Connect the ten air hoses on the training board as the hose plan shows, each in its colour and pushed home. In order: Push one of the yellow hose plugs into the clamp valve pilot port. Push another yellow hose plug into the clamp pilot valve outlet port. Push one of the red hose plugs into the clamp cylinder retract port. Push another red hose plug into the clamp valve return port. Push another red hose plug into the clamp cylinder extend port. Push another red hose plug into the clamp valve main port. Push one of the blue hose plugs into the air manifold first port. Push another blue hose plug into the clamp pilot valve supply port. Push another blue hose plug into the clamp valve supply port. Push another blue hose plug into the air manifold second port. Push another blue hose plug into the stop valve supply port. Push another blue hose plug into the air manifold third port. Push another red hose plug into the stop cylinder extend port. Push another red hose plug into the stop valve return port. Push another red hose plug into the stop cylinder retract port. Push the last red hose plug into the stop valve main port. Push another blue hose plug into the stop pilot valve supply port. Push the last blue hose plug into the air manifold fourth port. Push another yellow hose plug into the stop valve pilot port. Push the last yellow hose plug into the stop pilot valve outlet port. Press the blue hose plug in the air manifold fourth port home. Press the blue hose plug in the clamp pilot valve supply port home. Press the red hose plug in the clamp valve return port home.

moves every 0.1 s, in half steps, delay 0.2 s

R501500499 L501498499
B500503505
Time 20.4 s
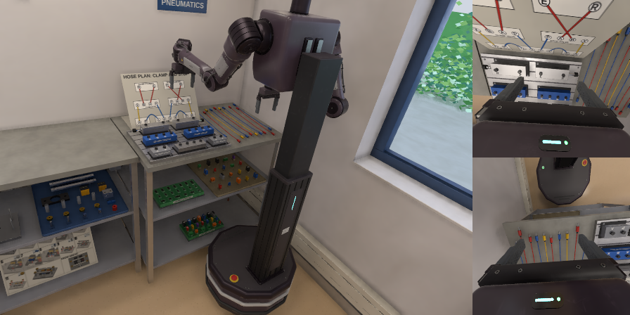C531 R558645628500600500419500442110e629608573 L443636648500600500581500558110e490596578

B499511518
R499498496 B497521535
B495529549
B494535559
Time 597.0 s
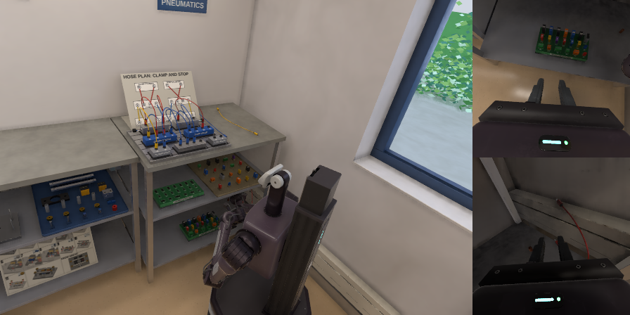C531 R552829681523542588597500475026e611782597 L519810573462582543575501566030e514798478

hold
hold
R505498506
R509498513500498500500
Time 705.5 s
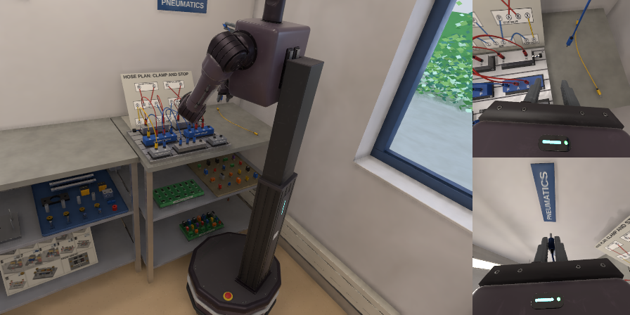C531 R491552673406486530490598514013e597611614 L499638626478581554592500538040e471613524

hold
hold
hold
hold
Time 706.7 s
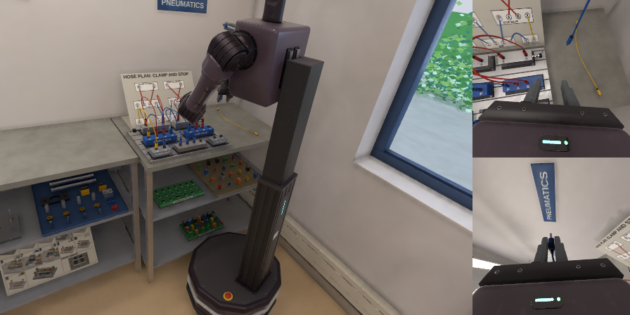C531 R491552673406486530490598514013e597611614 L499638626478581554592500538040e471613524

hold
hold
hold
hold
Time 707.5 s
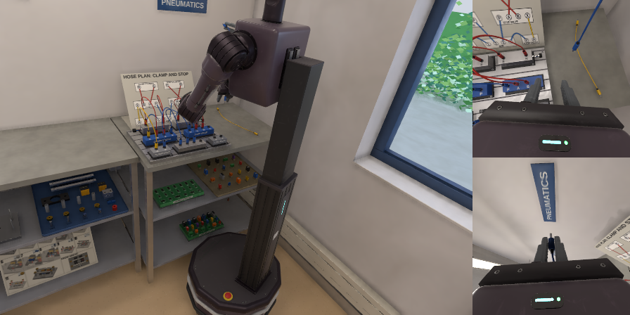C531 R491552673406486530490598514013e597611614 L499638626478581554592500538040e471613524

hold
hold
hold
hold
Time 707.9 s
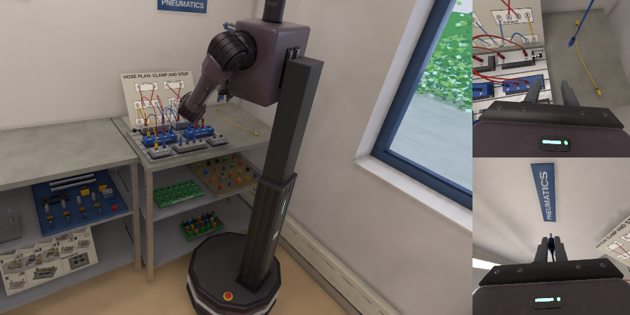C531 R491552673406486530490598514013e597611614 L499638626478581554592500538040e471613524

hold
hold
hold
hold
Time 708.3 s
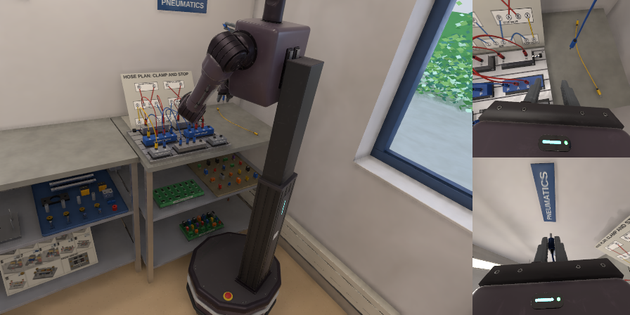C531 R491552673406486530490598514013e597611614 L499638626478581554592500538040e471613524

hold
hold
hold
hold
hold
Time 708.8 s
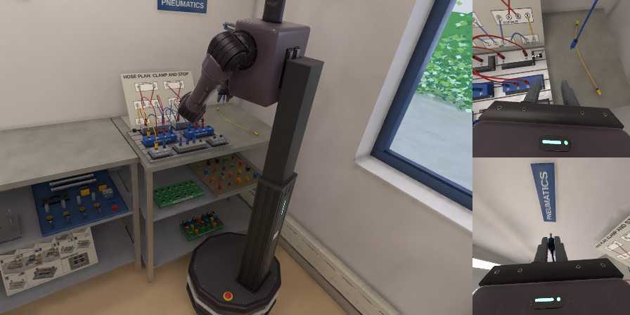C531 R491552673406486530490598514013e597611614 L499638626478581554592500538040e471613524

hold
hold
hold
hold
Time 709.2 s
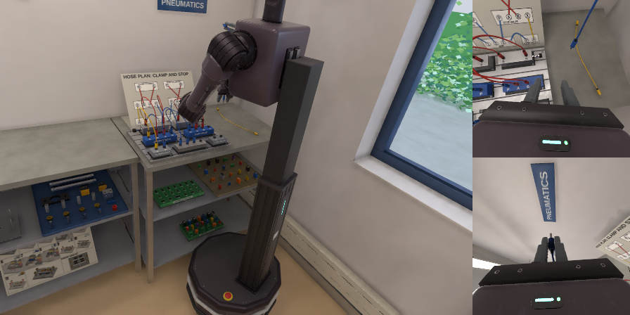C531 R491552673406486530490598514013e597611614 L499638626478581554592500538040e471613524

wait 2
L501502507500508500494
L502506520500518500500
L499512528500524500500
L499514534500526500504
L501516537500526500500
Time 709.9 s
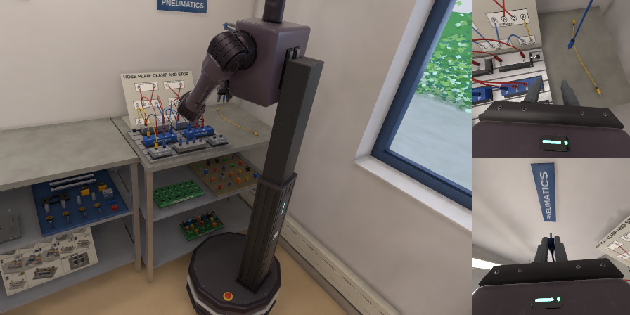C531 R491552673406486530490598514013e597611614 L499639628481582555595500532040e470612525

L502516541501526499500
L502516544501526499500e483468532
L501516543500526500500
L501514540500522500500
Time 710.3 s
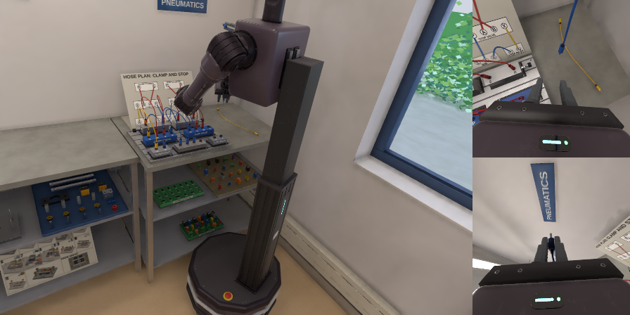C531 R491552673406486530490598514013e597611614 L499643637493582557599500513034e466607530

L501510531500518500500
L502504517501510499500e489472524
Le475464520
Le474462519
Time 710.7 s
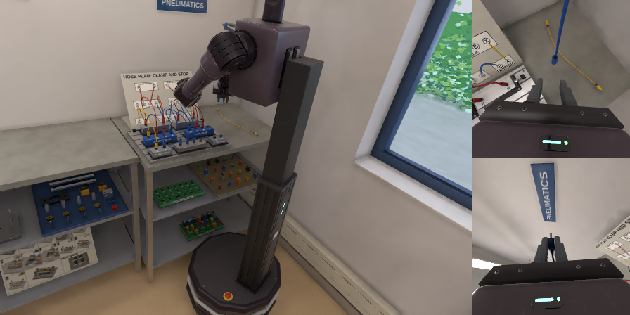C531 R491552674406486530490598514013e597611613 L499647647502582557600500496034e465602536

L500496494500500500494e478462520
L500498506e492468524
L502498520
L506500527500500500504
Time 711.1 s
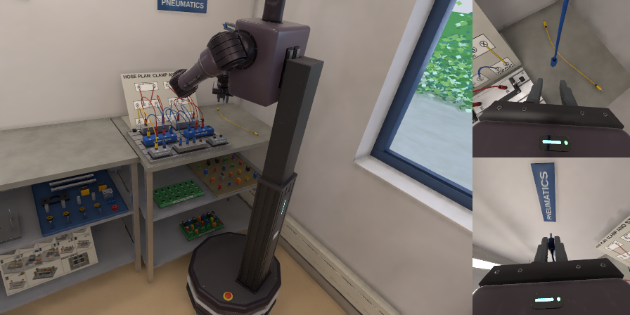C531 R491552673406486530490598514013e597610613 L499647647503582558600500495034e459594540

L503500527
L502500526
L502498520
L502500514
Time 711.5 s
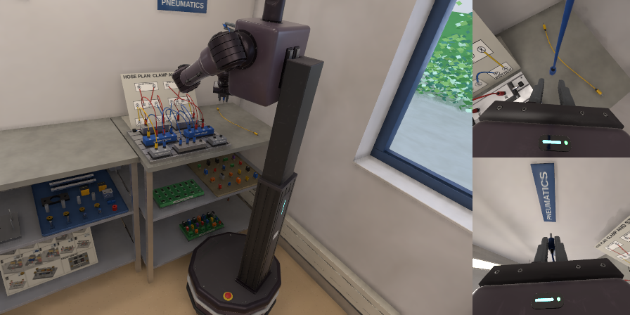C531 R491552674406486530490598514013e597610613 L500647653503582557600500495028e462591545

L502500511
L501498507
hold
L500498497
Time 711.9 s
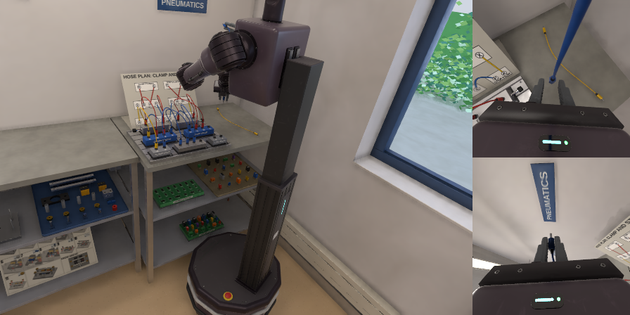C531 R491552673406486530490598514013e597610613 L500648658503582557600500495028e465589548

L500498494500500500472
hold
L500498497
hold
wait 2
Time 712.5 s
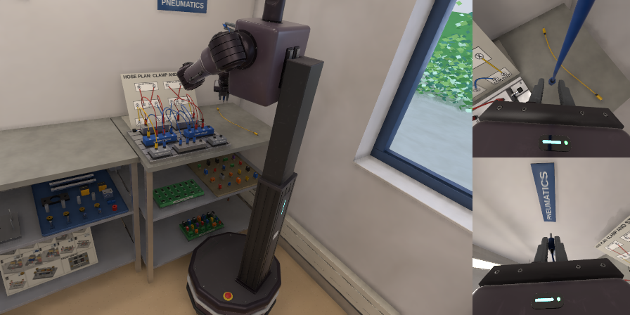C531 R491552673406486530490598514013e597610613 L500648658503582557600500495023e465589548

hold
hold
R500506494496500498500 L499500490
R500518494493498495500 L498500483501500501500
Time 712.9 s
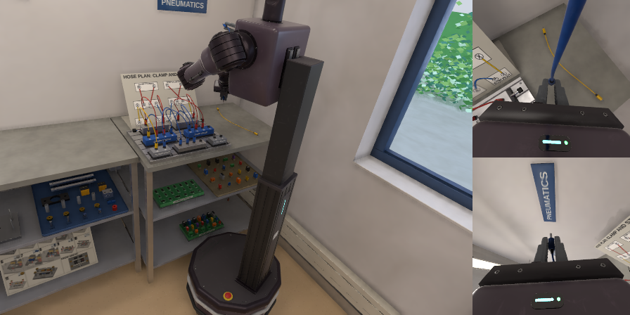C531 R491552673406486530490598514013e597610613 L500648658503582557600500495012e465589548

R500528492490498493500 L497502476503498503500
R502538487488496490500 L497504470
R503550486484496485500 L495506462503496500500
R503558486479496484500 L492506453504496502500e472512469
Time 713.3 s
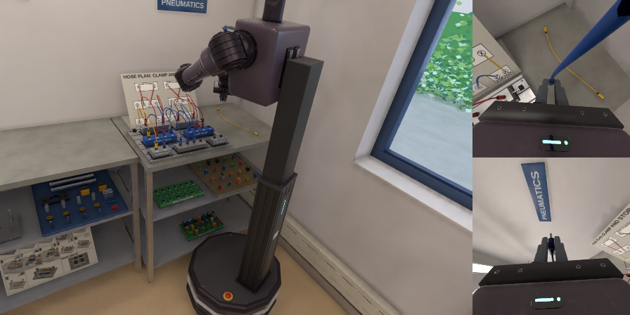C531 R491557673405492529494600508013e598610612 L500648655502581558600501496012e463590546

R502568485475496482500 L490508442504494504500
R502576482473498479500 L486508431503492503500
R502580482471500480500 L488512427501492501500
R501584480470500482500 L485512427501490501500
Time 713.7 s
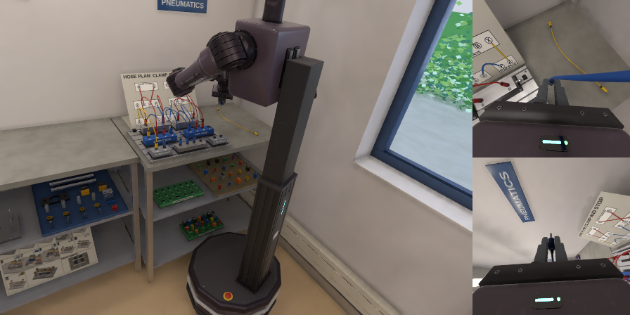C531 R492571670404509526507599491013e602609611 L498650644498580560600503500012e457594538

R502584479470502482500 L482512424503488500500e468508445
R505582476470506482500 L481512420501488499500
R504578472468506483500 L478512420500488500500
R504574466468506483500 L477512421500486500500
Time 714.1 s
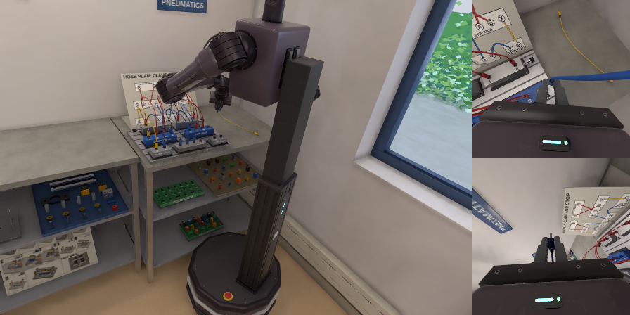C531 R492589667407528523520593468013e605607609 L494653628493579561600503508012e449597525

R504574463470508485500 L478512425499486499500e476496444
R503574456470510485500 L480510428499486499500
R502574449470510485500 L482512430499486499500
R504576442468508486500 L483514431499486496500
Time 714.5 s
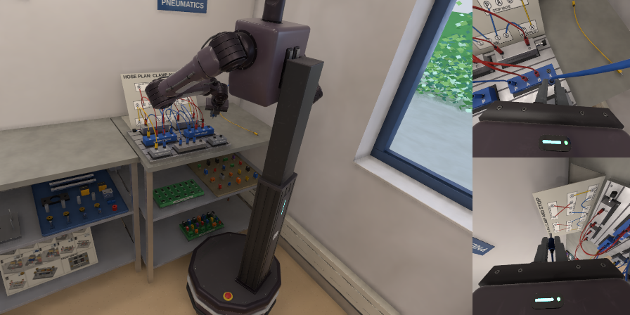C531 R492606660412544520528579446013e607607606 L489655611487579560598502518012e443598511

R506572435468508486500 L484512436499488496500
R506568429468508483500 L487510439499488499500e483484461
R506568427468508483500 L487510441499488499500
R508568422470508485500 L487512447499490499500
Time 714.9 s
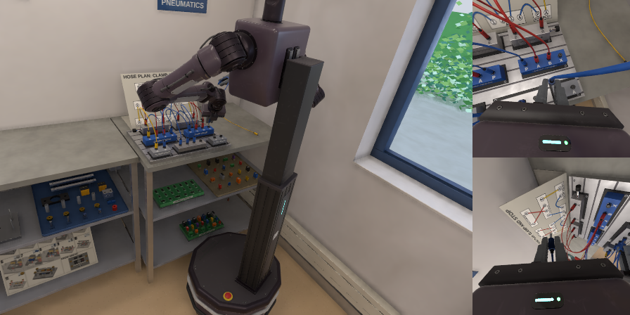C531 R492623648419558513531560426013e608608600 L485658597483580557596500528012e439596499

R508564417471506483500 L488510451499490499500
R507558413472506482500 L491508454499492499500
R505558411472506482500 L492508461499492499500
R504560410472504482500e490512477 L492508467500492500500
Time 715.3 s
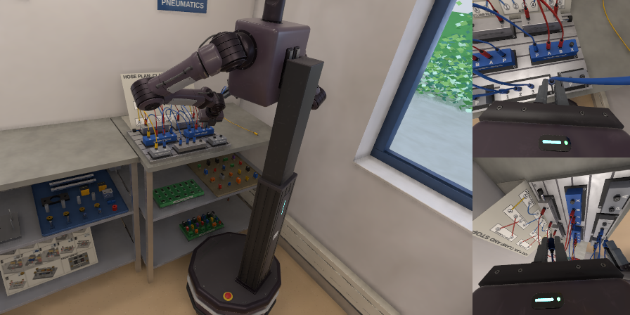C531 R493638631428569502533537413013e608608595 L482661585480581555593499536012e436592492

R504562410474504480500 L494508473499494501500
R504560412475504479500 L497506476499494501500
R503550424478502482500 L498504480
R504542439481502485500 L498502486500498500500e493488498
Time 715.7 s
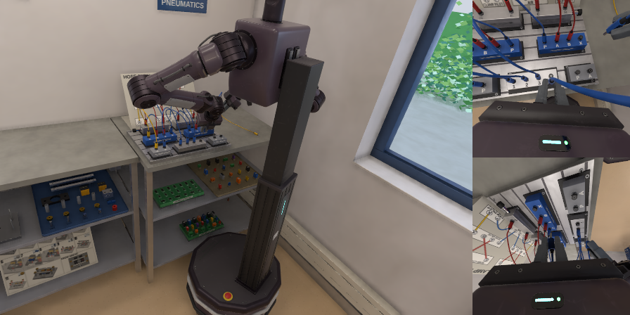C531 R493651612438578490532514406013e607610589 L480662579477582553592500540012e434589488

R503540456488502490500 L499502490
R503540470 L499502493
R505536485 L500500494
R505528493
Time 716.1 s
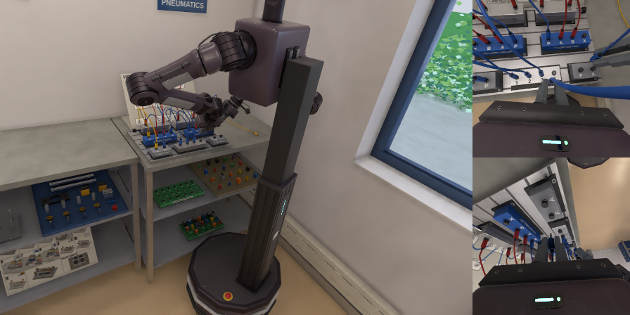C531 R494662601446582481532499405013e604612587 L480663576476582552591500542012e433587488

R503516497
hold
hold
hold
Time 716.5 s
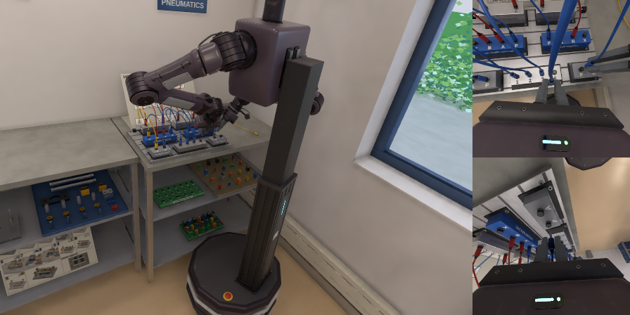C531 R494667599446582481532499405013e605611584 L480663576476582552591500542012e433586488

hold
hold
L504500499
R503500500
hold
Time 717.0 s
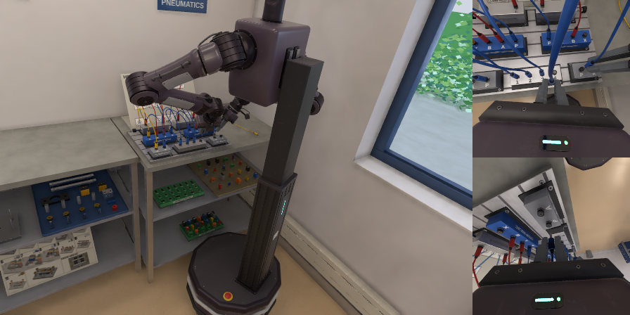C531 R494667599446582481532499405013e605611584 L480663576476582552591500542012e433586488

hold
R501498499
hold
R501500499
R501506499
R503510500
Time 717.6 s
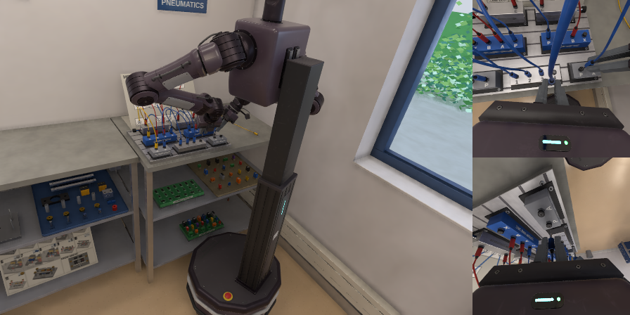C531 R494667599446582481532499405013e605611584 L480663576476582552591500542012e433586488

R501510501e496504496
R501510501
R501510501
R500510500
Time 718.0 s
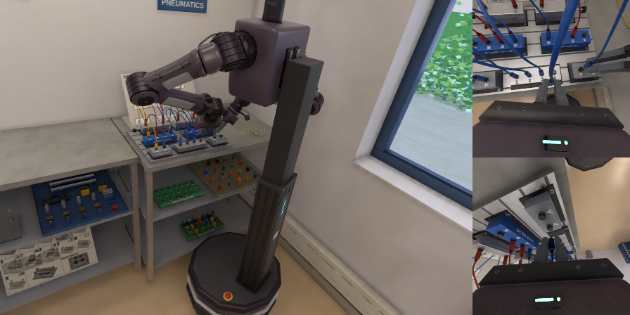C531 R494669600446582481532499405013e605611584 L480663576476582552591500542012e433586488

R500506500
R501504499
R503504497
R503506497
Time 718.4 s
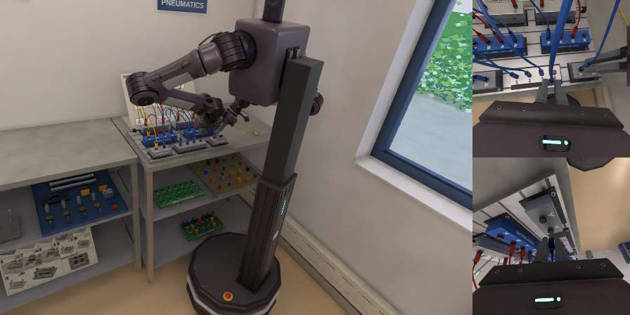C531 R494671600446582481532499405013e604612584 L480663576476582552591500542012e433587488

R501506499
R500506500
R500506500
R501506499
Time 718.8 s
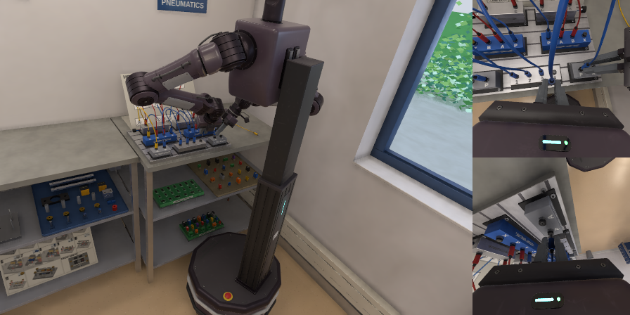C531 R494672600446582481532499405013e604612583 L480663576476582552591500542012e433587488

R501508499
R501510499
R501510499
R501498499
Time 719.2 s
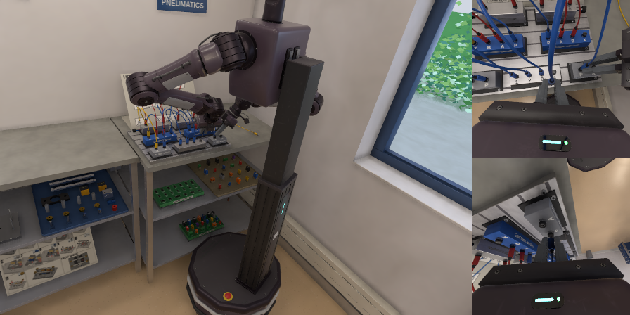C531 R494674600446582481532500405013e604612583 L480663576476582552591500542012e433587488

hold
hold
hold
hold
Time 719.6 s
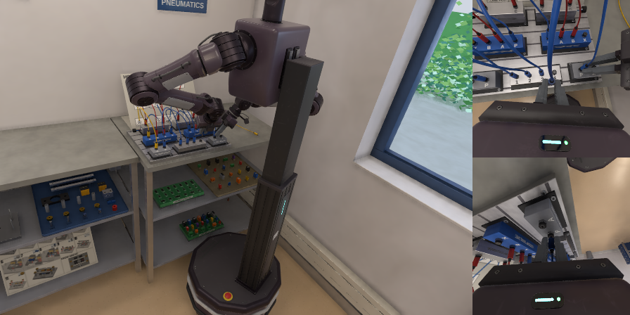C531 R494674600446582481532499405013e604612583 L480663576476582552591500542012e433587488

hold
R501498499
R501502499
R501506499
R501510499
R501514499
R500514500
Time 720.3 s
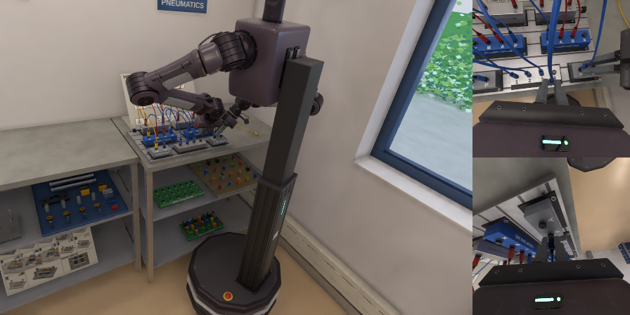C531 R494674600445582481532500405013e604612583 L480663576476582552591500542012e433586488

R500516500
R501516499
R501514499
R501516499
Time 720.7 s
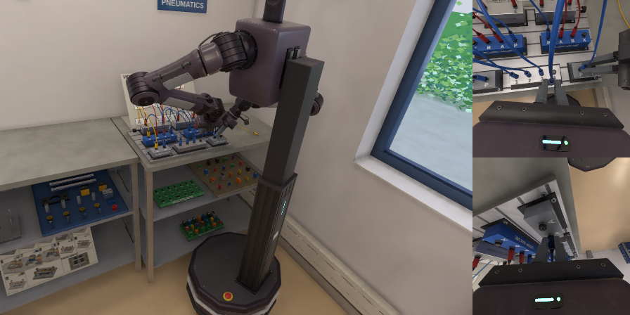C531 R494675600445582481532499405013e604612584 L480663576476582552591500542012e433587488

R501518499
R500500500500500500500
R501500499500500497500
hold
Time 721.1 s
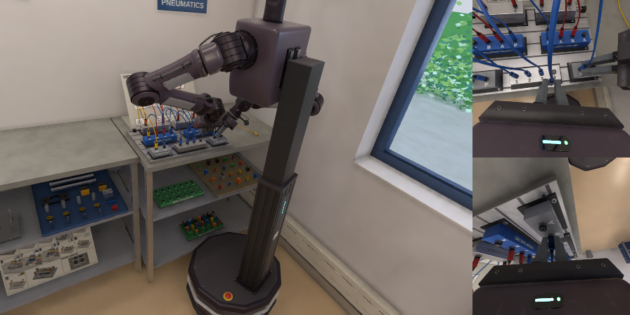C531 R494675600445581481532500405013e604612584 L480663576476582552591500542012e433587488

hold
hold
hold
hold
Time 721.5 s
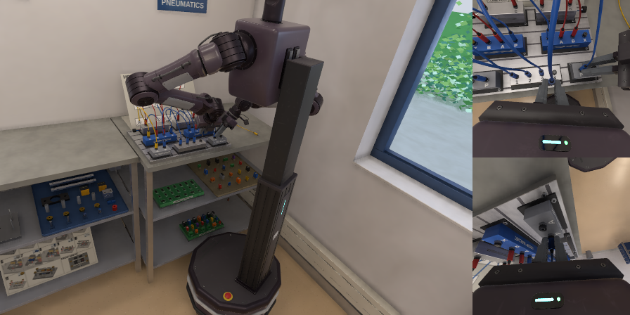C531 R494675600446582481532499405013e604612584 L480663576476582552591500542012e433587488

R501498499
R503498497
R503496497
R501494499
hold
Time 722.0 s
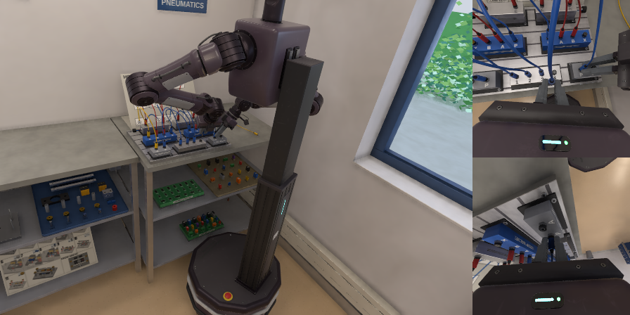C531 R494675600446582481532500405013e604612584 L480663576476582552591500542012e433587488

R503498497
hold
hold
hold
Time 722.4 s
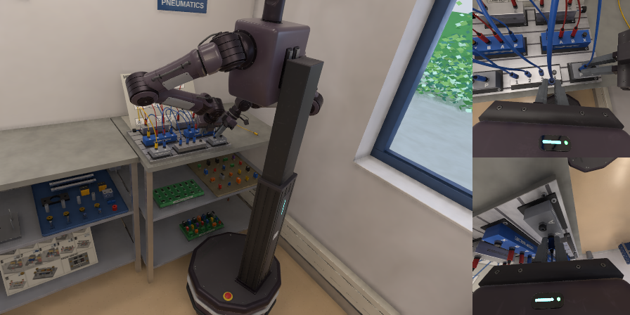C531 R494675600446582481532500405013e604612584 L480663576476582552591500542012e433587488

hold
hold
R503498497500500500515
R503498497500500500509
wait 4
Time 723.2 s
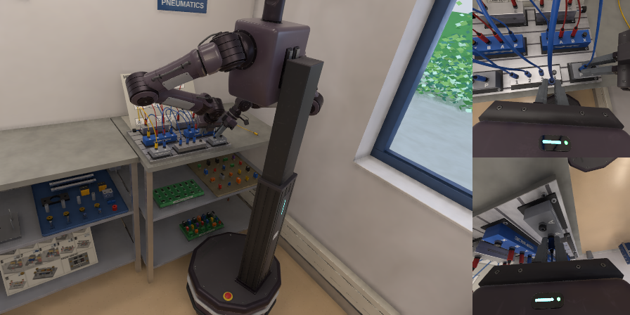C531 R494675600445582482532500405016e604612583 L480663576476582552591500542012e433586488

R504494502
R508482503
R518464505
R528450510
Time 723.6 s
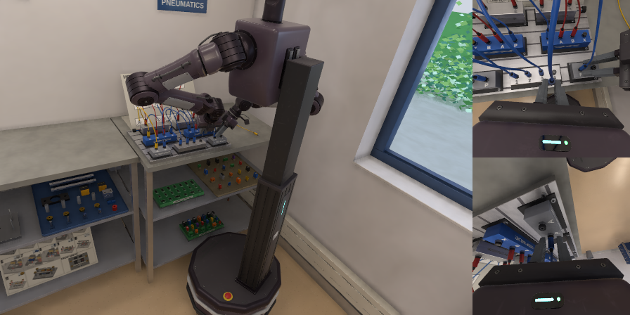C531 R495674600445582481532500405022e605611583 L480663576476582552591500542012e433587488

R529446520504496502500
R520454536514490506500
R512466549522486509500
R506476557526484511500
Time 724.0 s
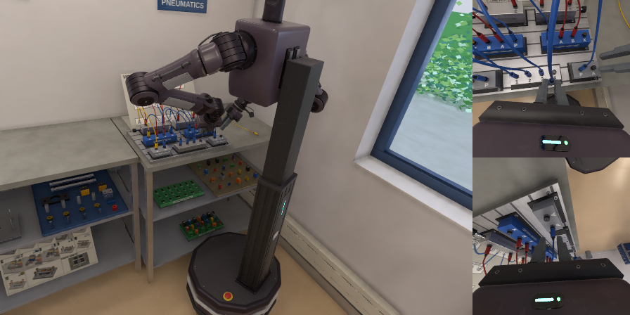C531 R500664604445582483534503406022e609608586 L480663576476582552591500542012e433587488

R505484558531484510500
R506492557532486508500e513488502
R509496554534486507500 L501500499500496500500
R510500553532486506500 L501498501500492500500
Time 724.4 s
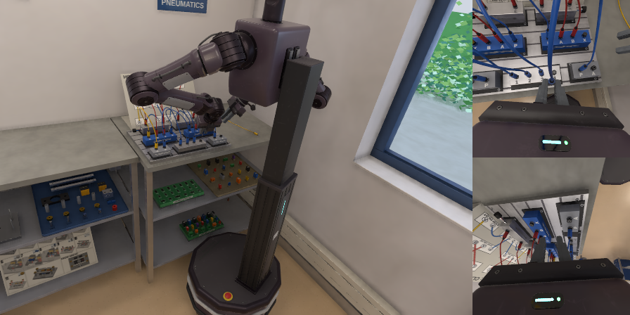C531 R501659616441580493544525414022e613605590 L480663576476582552591500542012e433587488

R509502551532488503503 L501498504500488500500
R506506548534488501500 L501500507500484500500
R505510547535488500500 L501500510500482500500
R504514545535490500500 L500500511500482500500
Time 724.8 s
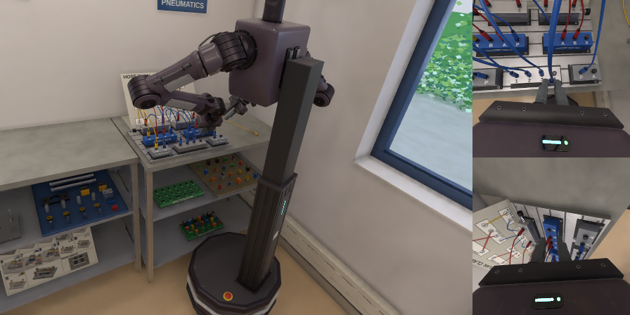C531 R503659628438578507551546427022e616602590 L480663577473582550588500548012e435589488

R504514545536492497500 L498500513501482501500
R502514547534492496500 L500500511501480501500
R501514545534490496500 L501500513500482500500
R501516545536492494500 L501500513500482500500
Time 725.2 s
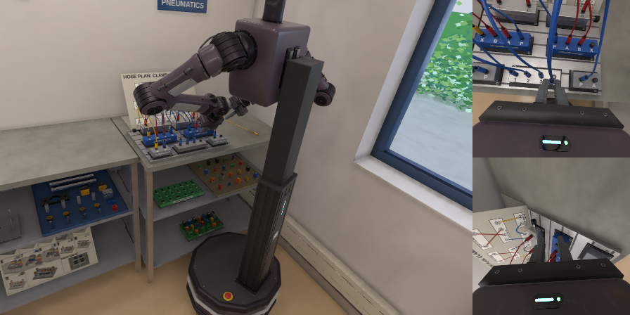C531 R504663638438576522557562446025e617601590 L480664580466582546580500560012e439595491

R504516545536494492500e490510501 L501500510500484500500
R505518544534494490500 L498500507500486500500
R505518544535494487500 L498504507500488500500
R504516548533494486500 L497510508501492501500
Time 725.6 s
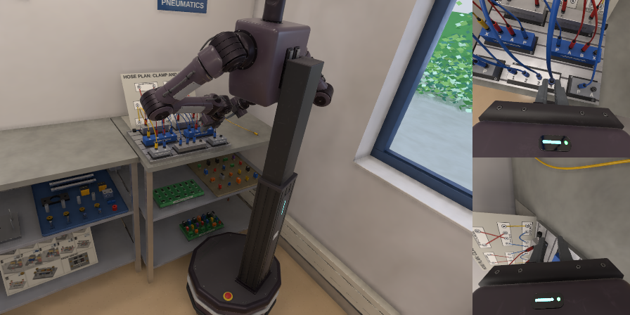C531 R504667648441571538564570468025e616602591 L480664583460582541571500570012e443601493

R502516550532494484500 L497514508501496501500
R498518551532494484500 L497520506500496500500
R496520552530494483500 L500522503
R495518554529494481500 L500520503501498499500
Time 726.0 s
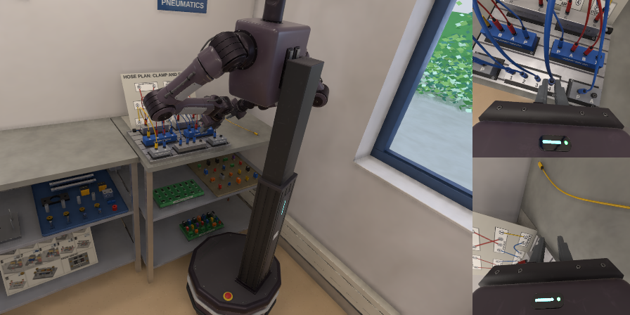C531 R505672659446566552573568489025e613604595 L479667585457582539567500574012e445602497

R493516558531494480500 L499514501
R490516566529496479500 L500504500500498500500
R488514570527496476500
R488508573524496473500
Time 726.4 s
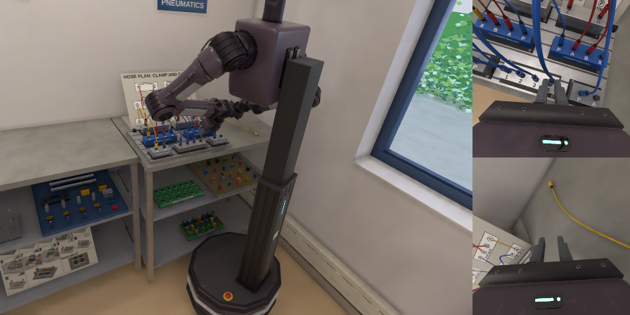C531 R504677672453561564582557507025e606609601 L479671586457582538566499575012e446603498

R488502579521494473500e450516540 L500500497
R487498583520494471500
R485494584518496470500
R483490588515496470500
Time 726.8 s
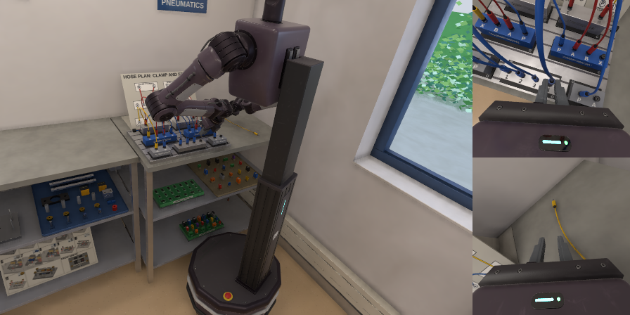C531 R501680690462557573591536519025e596612610 L479671587457582538565500576012e446604498

R482490593514494468500
R479490593510494466500
R481498580507496472500
R489510562504498483500
